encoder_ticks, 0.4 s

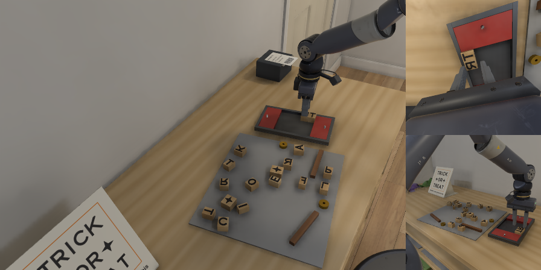R joints 5 57 66 0 58 -27, 608 -45 852, -2 0 -100, -39 92 0, 35. Torso joints 505. Camera 138 851 1553, 58 -52 -63, -71 -70 -7
2100,2693,2803,2043,2707,1740,35,505

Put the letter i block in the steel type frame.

1999,2652,2854,2048,2695,1555,39,505
